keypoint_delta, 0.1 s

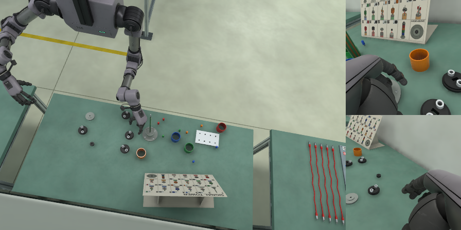R -680 1215 645, 40 91 15, 36 0 -93, 96, tips 15 -12 123, 26 105 124, 5 106 125, -16 106 122, -40 102 103. L -97 1379 518, -27 93 -26, -74 -3 67, 48, tips 15 -3 124, 24 -89 126, 5 -43 74, -11 -40 66, -27 -38 59. Base. Camera 1452, 9 91 41, 99 -10 0

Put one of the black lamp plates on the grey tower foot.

R500500500t500500500i500500500m500500500r500500500l500500500 L496507497503500496496500502t500499500i500501500m500500500r500500500l500500500 B500500500
